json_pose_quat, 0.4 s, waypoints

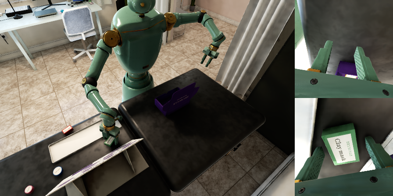R 551 -510 685, 10 -18 -98, 86 52 0, 74. L 432 385 819, 0 -37 -93, 100 -1 0, 40. Base. Camera 1068 -556 1578, -57 35 -74, 54 84 -2
{"right": {"position": [0.551, -0.510, 0.685], "rotation": [0.091, 0.488, 0.867, -0.054], "gripper": 0.074}, "left": {"position": [0.432, 0.385, 0.819], "rotation": [0.134, 0.696, 0.692, -0.134], "gripper": 0.040}, "base": [0.000, 0.000, 0.000]}

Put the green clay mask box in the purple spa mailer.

{"right": {"rotation": [0.091, 0.491, 0.865, -0.053], "gripper": 0.040}, "left": {"rotation": [0.134, 0.696, 0.693, -0.134]}}
